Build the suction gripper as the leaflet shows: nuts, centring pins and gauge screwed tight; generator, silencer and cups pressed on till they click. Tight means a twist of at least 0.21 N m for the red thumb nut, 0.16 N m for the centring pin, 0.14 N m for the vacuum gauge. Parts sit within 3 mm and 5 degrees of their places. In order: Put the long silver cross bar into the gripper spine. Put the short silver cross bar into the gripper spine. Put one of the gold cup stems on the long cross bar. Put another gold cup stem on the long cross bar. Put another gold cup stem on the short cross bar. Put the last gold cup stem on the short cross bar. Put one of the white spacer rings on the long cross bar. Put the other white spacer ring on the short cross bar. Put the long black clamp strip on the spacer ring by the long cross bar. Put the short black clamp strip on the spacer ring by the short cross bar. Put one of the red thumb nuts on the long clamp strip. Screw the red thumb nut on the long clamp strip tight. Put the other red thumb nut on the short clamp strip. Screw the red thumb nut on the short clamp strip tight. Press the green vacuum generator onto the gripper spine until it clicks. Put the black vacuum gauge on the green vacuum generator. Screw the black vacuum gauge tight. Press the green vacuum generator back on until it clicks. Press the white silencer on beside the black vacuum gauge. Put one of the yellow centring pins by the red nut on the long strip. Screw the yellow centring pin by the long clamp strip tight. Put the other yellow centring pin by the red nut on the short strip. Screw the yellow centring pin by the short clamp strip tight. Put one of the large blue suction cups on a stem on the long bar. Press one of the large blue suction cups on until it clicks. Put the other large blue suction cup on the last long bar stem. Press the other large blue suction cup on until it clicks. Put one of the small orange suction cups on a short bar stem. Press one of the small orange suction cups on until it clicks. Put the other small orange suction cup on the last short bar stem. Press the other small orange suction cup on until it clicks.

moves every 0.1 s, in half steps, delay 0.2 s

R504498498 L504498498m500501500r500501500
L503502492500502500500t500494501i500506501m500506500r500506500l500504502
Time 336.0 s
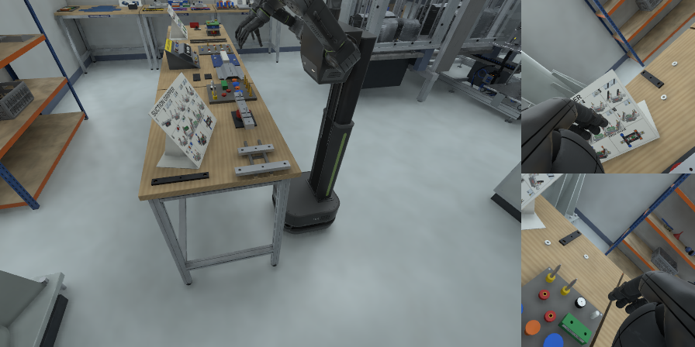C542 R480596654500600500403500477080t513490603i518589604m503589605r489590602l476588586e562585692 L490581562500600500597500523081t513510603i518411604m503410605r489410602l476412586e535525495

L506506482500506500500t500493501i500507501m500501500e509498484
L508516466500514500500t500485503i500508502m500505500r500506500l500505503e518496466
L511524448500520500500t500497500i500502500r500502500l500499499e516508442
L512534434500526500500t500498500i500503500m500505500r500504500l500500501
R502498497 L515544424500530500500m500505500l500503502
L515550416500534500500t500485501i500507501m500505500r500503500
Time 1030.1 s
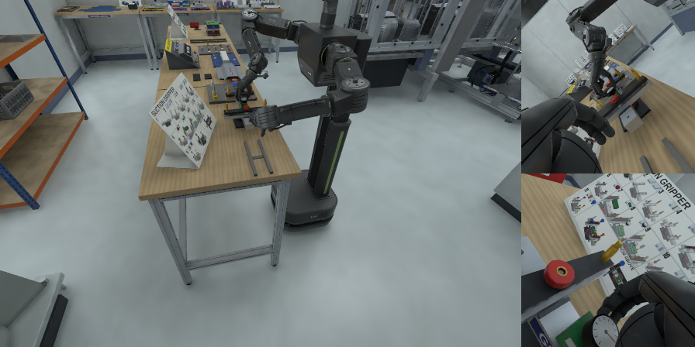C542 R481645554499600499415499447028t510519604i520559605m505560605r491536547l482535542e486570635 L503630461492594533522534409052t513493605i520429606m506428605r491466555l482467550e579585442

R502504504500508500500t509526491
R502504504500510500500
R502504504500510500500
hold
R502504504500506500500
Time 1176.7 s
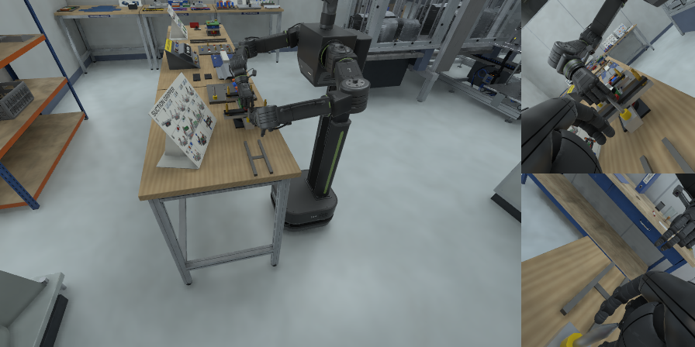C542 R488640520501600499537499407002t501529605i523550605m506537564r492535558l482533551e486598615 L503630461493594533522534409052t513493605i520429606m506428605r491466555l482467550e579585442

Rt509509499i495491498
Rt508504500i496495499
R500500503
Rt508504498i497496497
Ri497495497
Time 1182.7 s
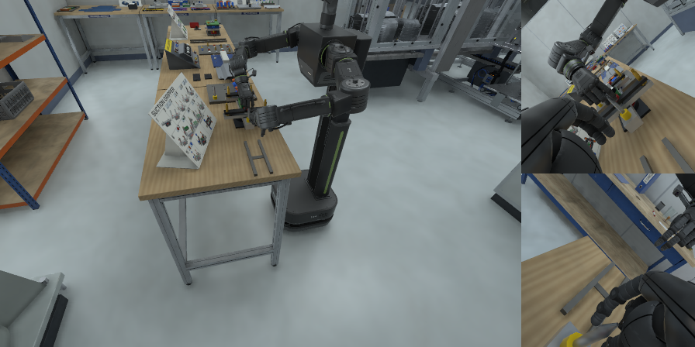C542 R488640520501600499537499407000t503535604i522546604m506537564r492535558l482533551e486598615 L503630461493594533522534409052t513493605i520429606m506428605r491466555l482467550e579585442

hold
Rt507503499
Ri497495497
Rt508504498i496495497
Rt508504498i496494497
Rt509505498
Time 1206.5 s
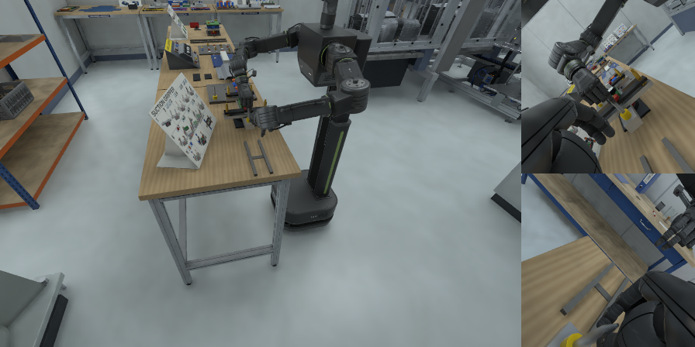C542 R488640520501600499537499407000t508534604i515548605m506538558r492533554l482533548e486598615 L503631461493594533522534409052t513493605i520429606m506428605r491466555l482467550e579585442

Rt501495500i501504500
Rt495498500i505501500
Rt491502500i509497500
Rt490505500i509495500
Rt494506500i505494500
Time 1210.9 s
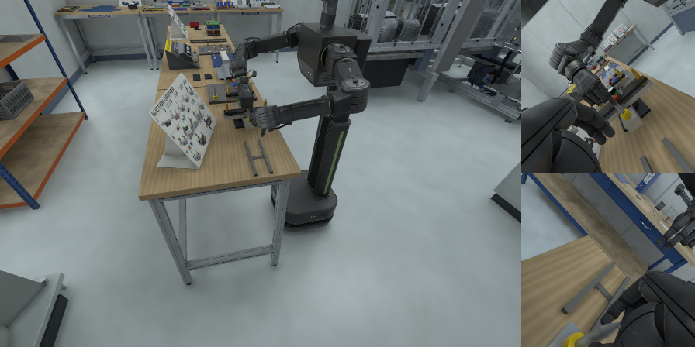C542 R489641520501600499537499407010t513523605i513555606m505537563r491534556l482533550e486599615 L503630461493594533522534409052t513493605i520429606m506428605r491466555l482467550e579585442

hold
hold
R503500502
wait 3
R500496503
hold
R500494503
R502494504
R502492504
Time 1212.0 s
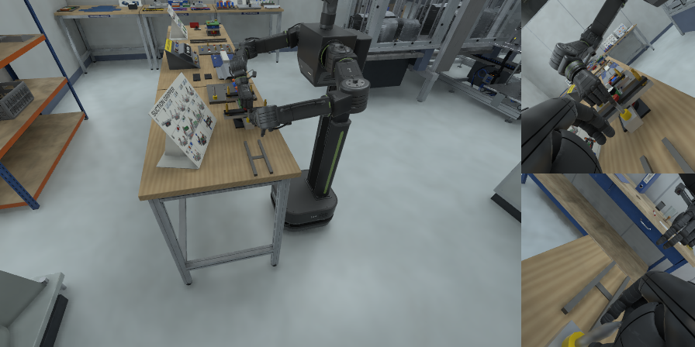C542 R488641520501600499537499407010t513523605i513555606m505537563r491534556l482533550e486599615 L503630461493594533522534409052t513493605i520429606m506428605r491466555l482467550e579585442

hold
hold
hold
Rt500503500i500497500
Rt500505500i500494500
Rt500505500
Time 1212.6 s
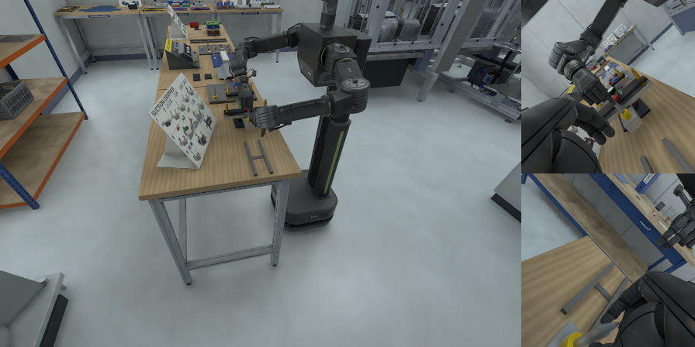C542 R488640520501600499537499407010t513523605i513555606m505537563r491534556l482533550e486599615 L503630461493594533522534409052t513493605i520429606m506428605r491466555l482467550e579585442

Rt500505500i501494500
Rt500505500i500498500
Rt500505500
Rt500503499i501494498
Rt501508497i502489496m500500498r500500498l500500499
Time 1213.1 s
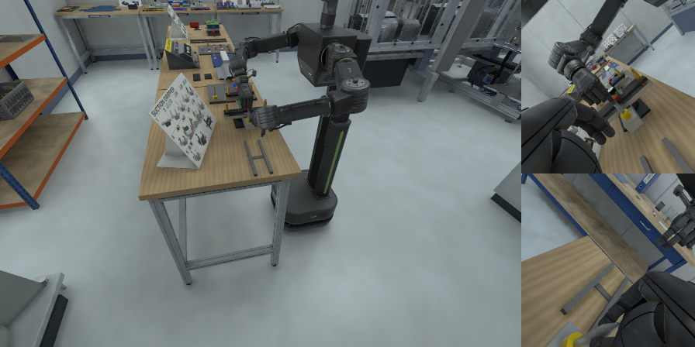C542 R488640520501600499537499407002t513529605i513551606m505537563r491534556l482533550e486599615 L503630461493594533522534409052t513493605i520429606m506428605r491466555l482467550e579585442

Rt502512495i503484494m500500497l500500498
Rt501513495r500500497
Ri502485494m500500497l501500498
Rm500500497r500500498l501500498
Rr500500498
Rm500500497r500500498l500500498
hold
Rm500500498r500500498l500500498
Rm500500498r500500498
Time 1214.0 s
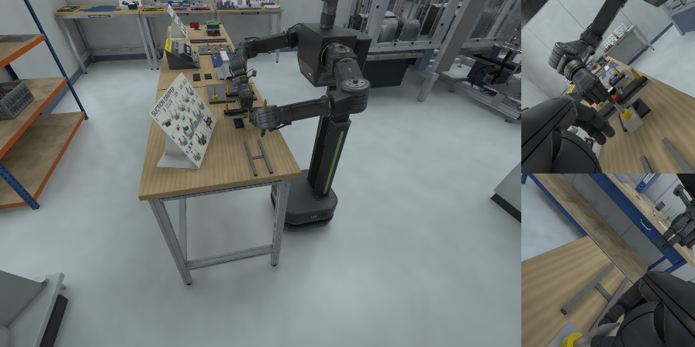C542 R488640520501600499537499407001t512530604i513549605m505537556r492534551l482533545e486599615 L503630461492594533522534409052t513493605i520429606m506428605r491466555l482467550e579585442

hold
Rm500500498r500501498l500501499
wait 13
R502498504500508500500
R502498504500520500500
R500498503500532500500
R500498503500536500500
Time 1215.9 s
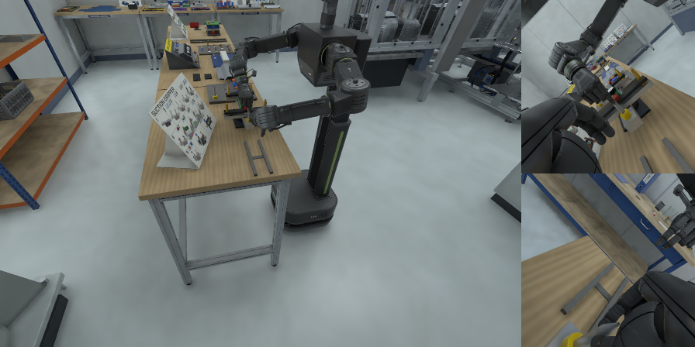C542 R489640520501600499535499406001t512530604i513549605m505537554r492534548l482534544e486598616 L503630461493594533522534409052t513493605i520429606m506428605r491466555l482467550e579585442

R500498503500538500500
R502498504500538500500
R503498502500540500500t503511497i502487496m500501499r500501499l500501499
R502498504500540500500t503507498i501491498
R502498504500538500500t504506498i501493498m501500500r500501500l500501500
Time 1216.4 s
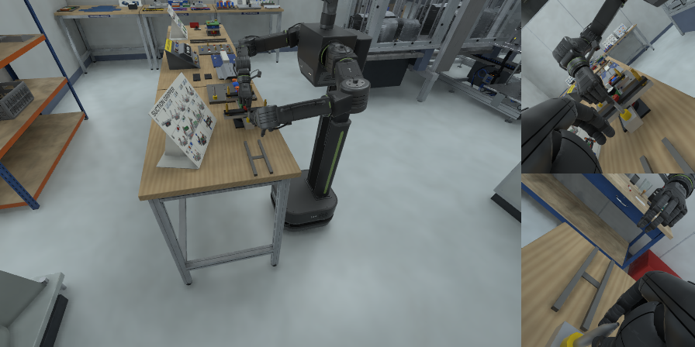C542 R488640520501600499508499400000t511530604i513549605m505537554r492534548l482534544e485597618 L503630461493594533522534409052t513493605i520429606m506428605r491466555l482467550e579585442

R503498502500538500500m500499501l500499501
R503498502500538500500m500499502r500500501
R503498502500538500500t504508498i501491497
R503498502500538500500t505510498i502491497
R502498501500538500500m500500499l501501500
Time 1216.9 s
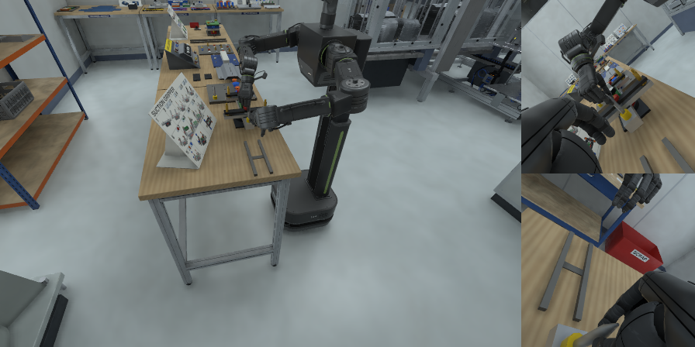C542 R489640520501600499479500402001t511529604i513549606m505537554r492535548l482534544e485597618 L503630461493594533522534409052t513493605i520429606m506428605r491466555l482467550e579585442

R502498501500540500500t505510497i502490497r500501499
R503498502500540500500t505511496i501489496m500501498l500501499
R503498502500538500500t506512496i501488496
R503498502500538500500t506513495i501487495
R503498502500532500500t507514495
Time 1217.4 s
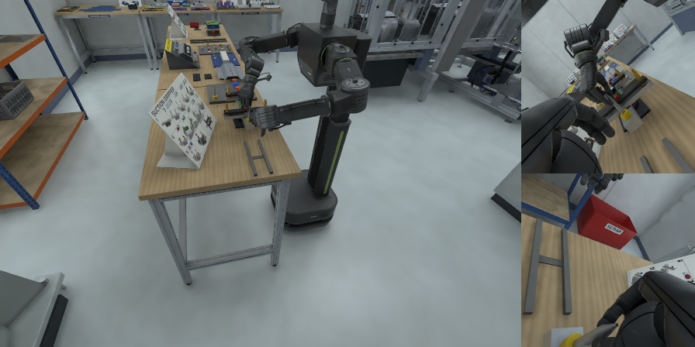C542 R488640520501600499452500413001t510530604i514548606m505538553r492536548l482535543e486599615 L502630461493594533522534409052t513493605i520429606m506428605r491466555l482467550e579585442

Ri502487495
hold
R504498501
hold
hold
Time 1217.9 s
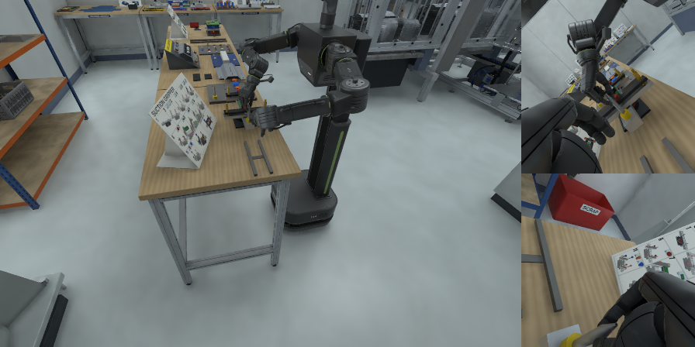C542 R488640520501600499437500422000t510530604i513548606m505538553r492536547l481535543e486600614 L502630461493594533522534409052t513493605i520429606m506428605r491466555l482467550e579585442

R504498501500510500500
R503498502501530498500
R503498502501548498500t509514495i502488495
R504498501501556498500
R504498501502562501500
R503498502502564501500
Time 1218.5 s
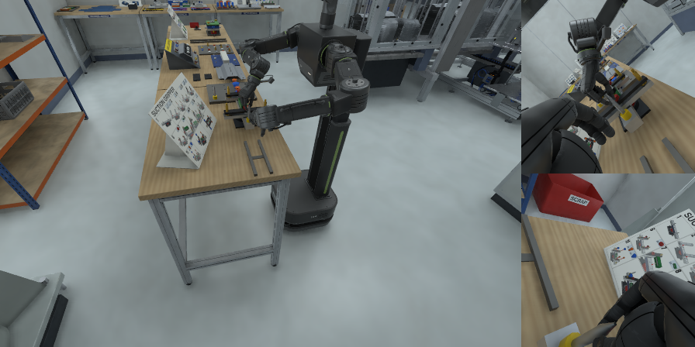C542 R488640520502600499424501435000t510530604i514547605m505538553r492536547l481535543e486598609 L502630461493594533522534409052t513493605i520429606m506428605r491466555l482467550e579585442

R502498504503568500500
R503496502501570498500
R503496500503574500500
R502496501503576500500
R502494501502568501500t504510497i502489496
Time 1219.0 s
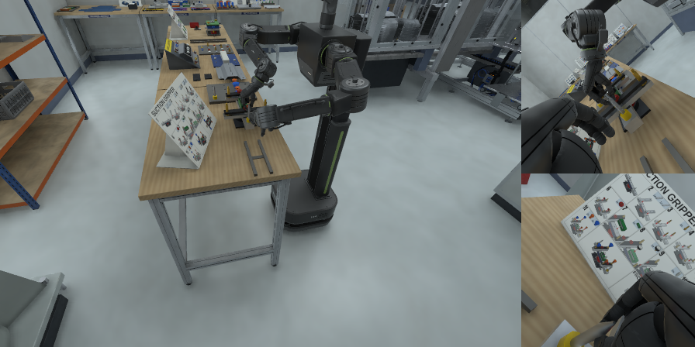C542 R488640521502600499402501478000t510532603i514546605m505538553r492536547l481535543e489572594 L503630461493594533522534409052t513493605i520429606m506428605r491466555l482467550e579585442

R503494500500544500500
R501496498500522500500
R501496498
Ri502489496
hold
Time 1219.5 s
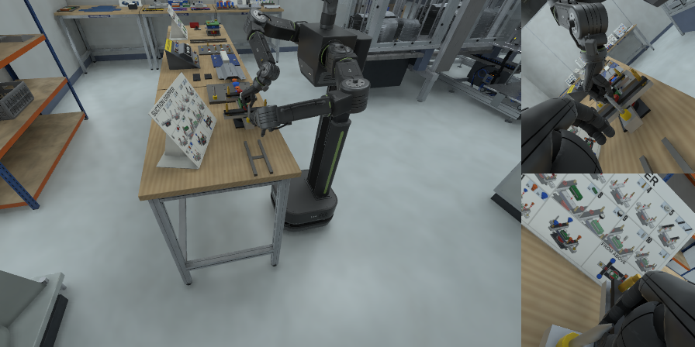C542 R488640521501600499401501515000t509535602i514544604m505538553r492536547l481535543e496562585 L503630461493594533522534409052t513493605i520429606m506428605r491466555l482467550e579585442

R502498501i501491496
Rt504502499i500497498m500499503r500499502l501499502
Rt504495501i499505500m500499504r500499503l501497504
Rt504491502i499509501m500499508r500499505l501498506
Rt505491502i499510501r500499503
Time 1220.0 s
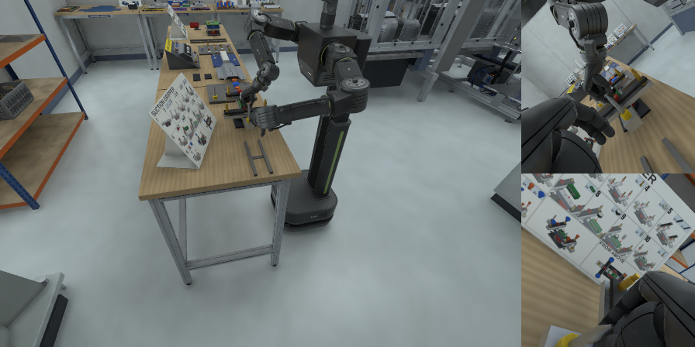C542 R488640522501600499401501515000t508534602i514544604m505537555r492535549l482534545e496562585 L503630461493594533522534409052t513493605i520429606m506428605r491466555l482467550e579585442

Rt506491502i499506501l500500503
R502500501500500500500t506495501m500500502r500500502
Rl500500501
R502500504m500500501r500500502
Rt499502500
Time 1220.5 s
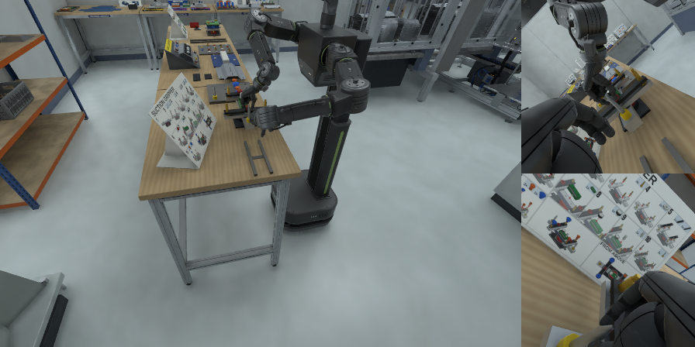C542 R488640521501600499401501515009t514523605i513553605m506537562r492535553l482533549e496562585 L503631461492594533522534409052t513493605i520429606m506428605r491466555l482467550e579585442

Rt498503500r500500501
Rr500500501
hold
Rt499502499r500499501
Rt499502499
Rt499503499
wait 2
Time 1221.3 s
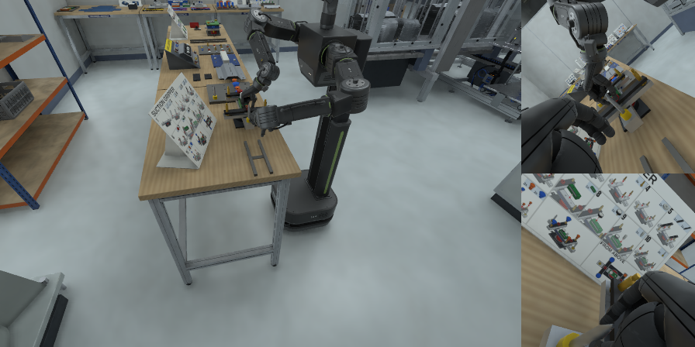C542 R488640521501600499401501515006t512526604i513553605m506537562r492534556l482533550e496562585 L503630461493594533522534409052t513493605i520429606m506428605r491466555l482467550e579585442

R500498503500490500500
R503498502500466500500t501502500
R504498501499442502500
R508498503497428500500
R506498505497424500500
R506498505498424499500
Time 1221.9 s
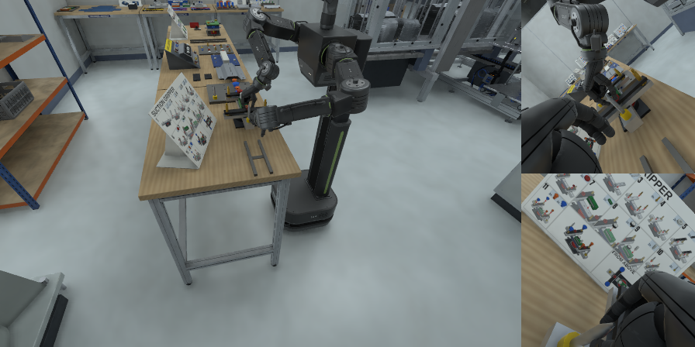C542 R488640521501600499401501488005t512527604i513553605m506537562r492534556l482533550e493561590 L503630461493594533522534409052t513493605i520429606m506428605r491466555l482467550e579585442

R505498504500422500500t500499500
R505498504500422500500
R503498502497422500500
R503500502497422500500i500499500
R503500502497422500500
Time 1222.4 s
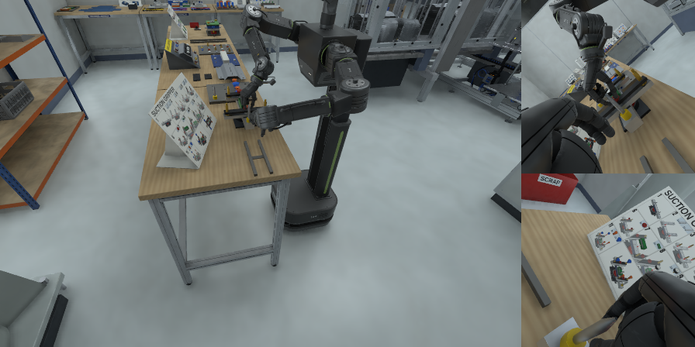C542 R489640521501600500424501436006t512527604i513554606m506537562r492534556l482533550e489560602 L503630461493594533522534409052t513493605i520429606m506428605r491466555l482467550e579585442

R503498502498422499500
R503498502498426499500i500497499
R503496502497434500500i501496499
R503498502497442500500i501495499
R503498502497446500500
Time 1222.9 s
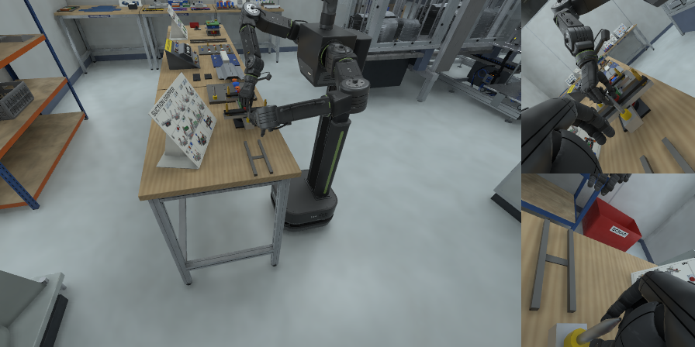C542 R489640521502600500470500405007t512527604i512555606m506537562r492534556l482533550e488559609 L503631461493594533522534409052t513493605i520429606m506428605r491466555l482467550e579585442

R502498504499448502500i500495498
R502498504499442502500i500495498
R504498505500436500500i501495498
R504498505498430499500i501495499
R504500505498442499500
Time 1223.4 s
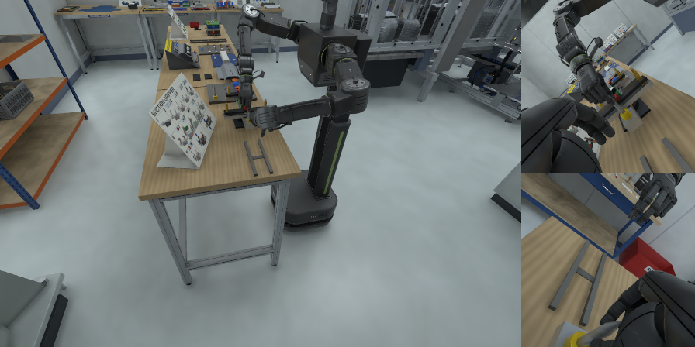C542 R489640521501600500511500401006t512527604i513553605m506537562r492534556l482533550e486566613 L503630461492594533522534409052t513493605i520429606m506428605r491466555l482467550e579585442

R502500504m499499501
Ri500495499
hold
Ri500495499
R505500504
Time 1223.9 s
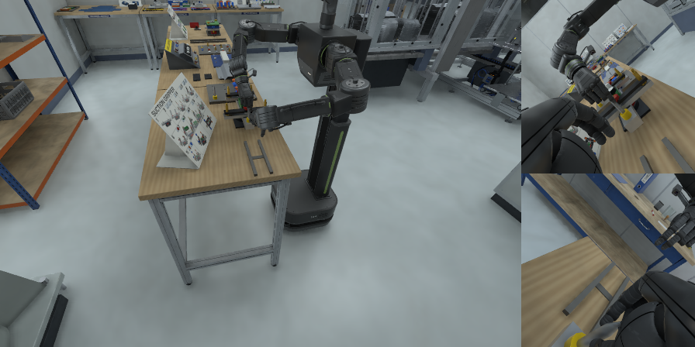C542 R489640521502600499536498407005t512527604i513553605m505536563r492534556l482533550e484577614 L503630461492594533522534409052t513493605i520429606m506428605r491466555l482467550e579585442

Rm500501500
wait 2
Rt500503500i500498500
Rt500504500i500499500
Rt500504500i500499500
R502500504t500504500i500500499
Rt500504500
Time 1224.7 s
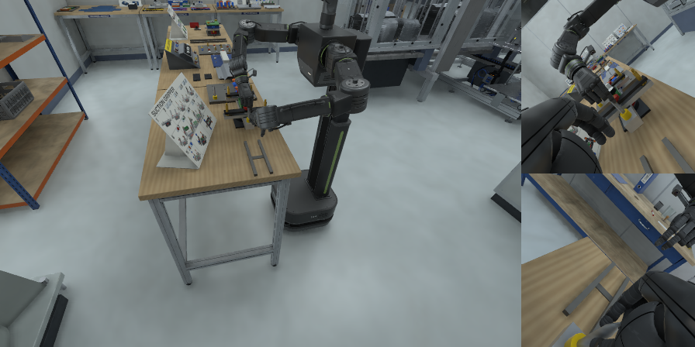C542 R489640521502600499536498407003t512529604i513553606m505536562r492534556l482533550e484577614 L502631461493594533522534409052t513493605i520429606m506428605r491466555l482467550e579585442

Rt500504500i500499500
Rt500501500i500498500
Rt501506497i501493498m500500499r500500499l500500499
R502498501t501510496i502488496m501500497r500500497l500500498
Rt501512495i502487495
Rm500500497l501500498
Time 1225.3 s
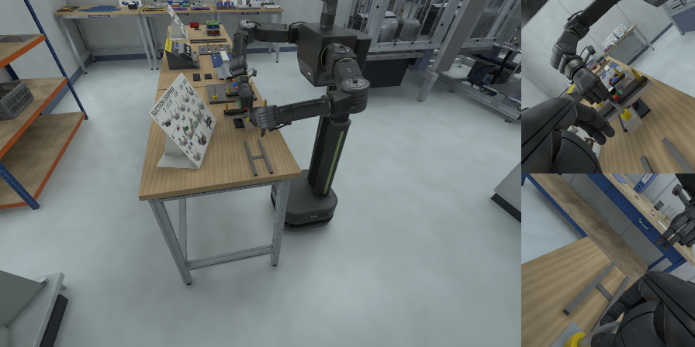C542 R489640521502600499536499407000t513532604i513552605m505537561r492534555l482533549e484577614 L503631461493594533522534409052t513493605i520429606m506428605r491466555l482467550e579585442

Rt500508497i501492498m500500497r500500498l501501498
Rr500500498
R502498504m500500497r500500498l500500498
Rr500500498l500500498
hold
Rt500506498i501494498m500500498r500500498l500500498
Rt500504499i501495499r499501499l500501499
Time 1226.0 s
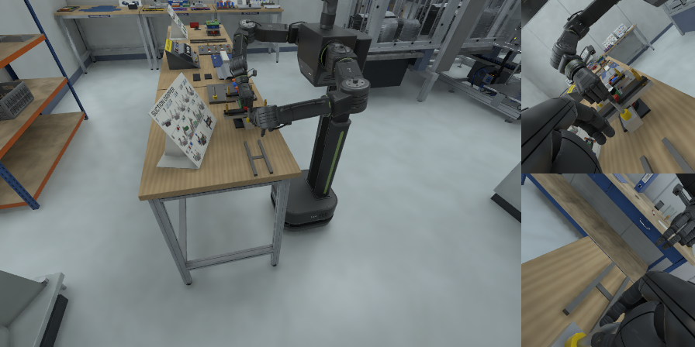C542 R489640521502600499536499407000t513532604i513552605m505537556r492533550l482534545e484577614 L503630461493594533522534409052t513493605i520429606m506428605r491466555l482467550e579585442

hold
hold
Rm500500501r500501500l500500501
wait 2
R500498503500504500500
R500498503500524500500
R500498503500546500500
R502498504500560500500
R502498504500562500500t500506498i500493498
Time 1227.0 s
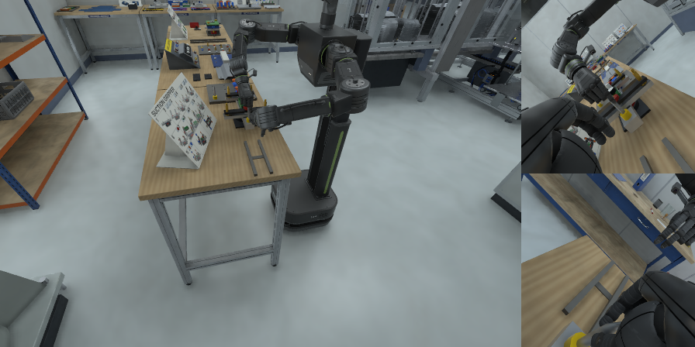C542 R489640521502600500529499404000t513532604i513552606m505537555r492535549l482534545e485574614 L503630461493594533522534409052t513493605i520429606m506428605r491466555l482467550e579585442

R502498504500562500500t501507497i501492497m500500499r500501499l500500499
R502498504500560500500t501509497i501490497m500500498
R502498504500562500500t502510496i501489496r500501498
R502498504500564500500t503511496i501488496l500501499
R500498503500566500500t504511496
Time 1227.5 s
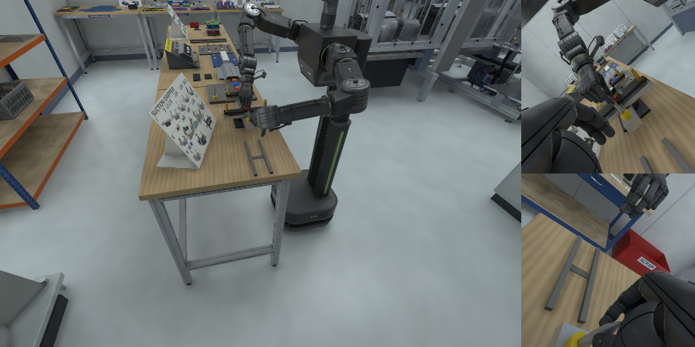C542 R489640521502600499484500401000t511533604i514552605m505537554r492536548l482534544e489556608 L503631461492594533522534409052t513493605i520429606m506428605r491466555l482467550e579585442

R499498504500552500500m500501499
R498498506500532500500
R498498506
hold
R502498504500498500500
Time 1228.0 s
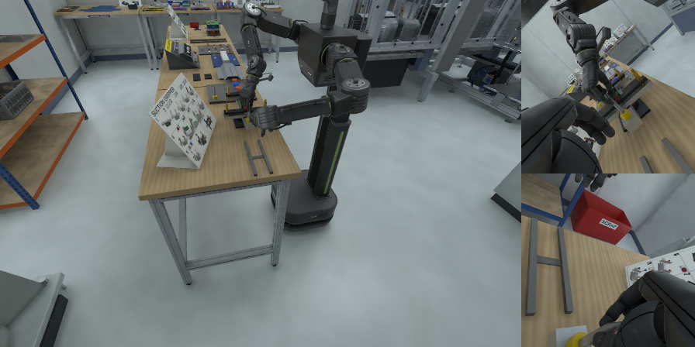C542 R490640521502600499449500414000t512534603i513552605m506538553r492536547l482535543e489559607 L503630461492594533522534409052t513493605i520429606m506428605r491466555l482467550e579585442

hold
hold
hold
Rt500508497
R502498504t500504499i501494498
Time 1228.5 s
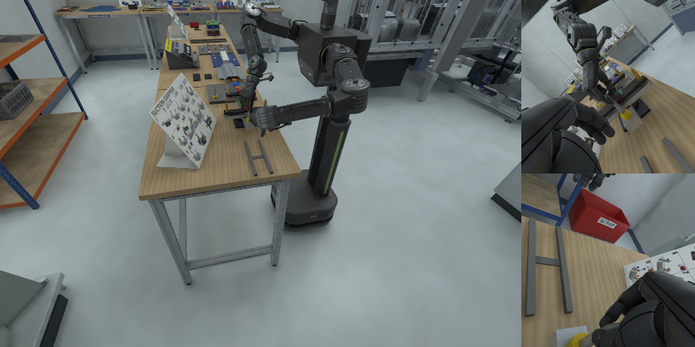C542 R490640520502600499450500414000t515535603i513552605m506538553r492536547l482535543e489559607 L503630461492594533522534409052t513493605i520429606m506428605r491466555l482467550e579585442

Rt500499500i501500500
Ri500501500
Rt500498500i500502500
Ri499501500
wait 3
Ri500499499
hold
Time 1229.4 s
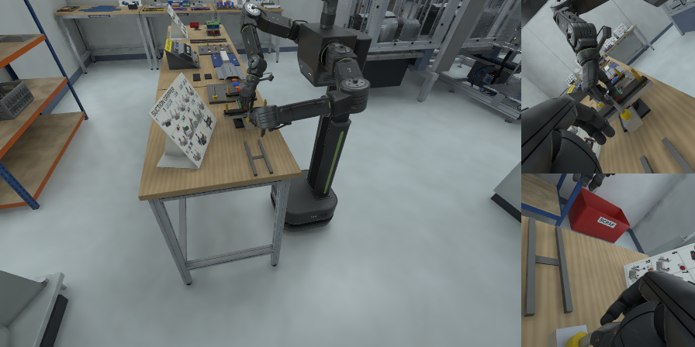C542 R490640521502600499450500414001t515533603i513554605m506538553r492536547l482535543e489559607 L503630461493594533522534409052t513493605i520429606m506428605r491466555l482467550e579585442

Ri500498499
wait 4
R499500504500498500500
R499500504500496500500i501498500
R498498506
hold
R498498506
Ri500498500
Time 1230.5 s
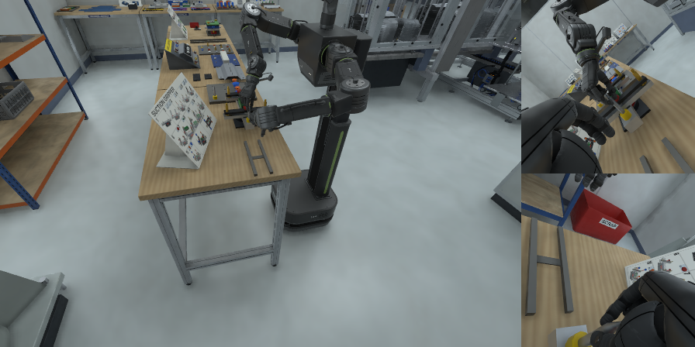C542 R490640521502600499451500413001t515533603i514554605m506538553r492536547l482535543e489559607 L503630461492594533522534409052t513493605i520429606m506428605r491466555l482467550e579585442

hold
Ri499498500
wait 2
Rt498500500i501494499m500498509r500498508l501498507
Rt498503499i501492498m500498507r500498506l501498505
Ri501493498m500499504r500499503l500499503
R502500504t499504499i501492498m500501498r500501498l500500498
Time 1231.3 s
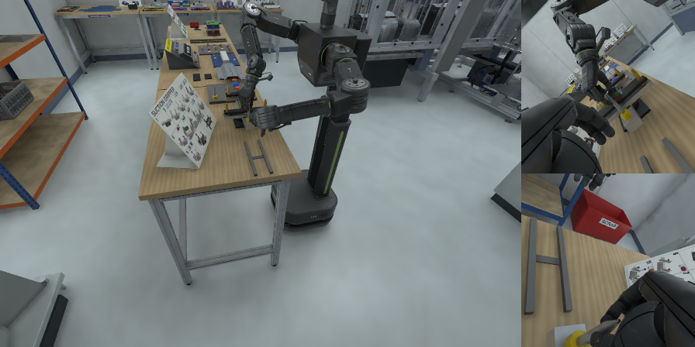C542 R489640521502600499451500413000t514532604i513554606m506536559r492534552l482533548e489559607 L503630461493594533522534409052t513493605i520429606m506428605r491466555l482467550e579585442

Rt500505498i501491497m500500497r500500498
Rt500506498i502490497m500500497r500500498
Rt500508497i502489496r500500498l500501498
Rt500509497i502487496m500500498
Rt500510497i502486496m500501498r500501498l500501498
R503498502r500501498
Rl500501499
Ri502486495m500501499
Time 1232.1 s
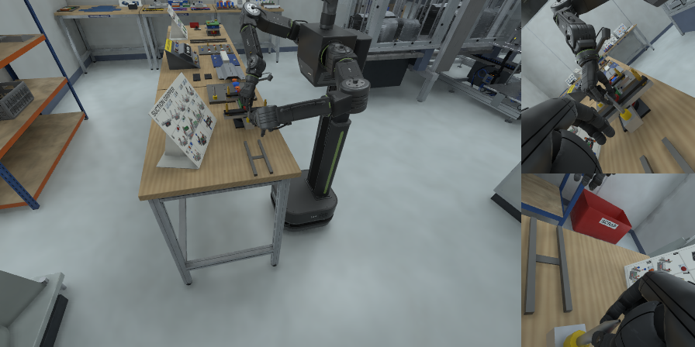C542 R489640521502600499451500413000t514534604i513553606m506537554r492535548l482535544e488559607 L503630461493594533522534409052t513493605i520429606m506428605r491466555l482467550e579585442

hold
Rt500506498i501491497r500501499
Rt500504498i501492497
Rt500503499i501494498m500499501r499500500l500499500
Rr500499501l500499501
Rm500499502r500499502
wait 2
R500498503499504502500
R500498503500510500500
R502500504500518500500
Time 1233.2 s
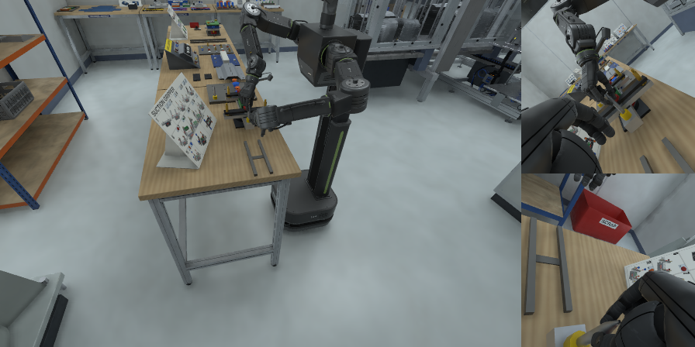C542 R489640521502600499451500413000t514533604i513553605m506537555r492535549l482534544e489559607 L503630461493594533522534409052t513493605i520429606m506428605r491466555l482467550e579585442

R502500504500522500500
R502500504500522500500
R500498503500522500500
R500498503500522500500
R500498503500524500500
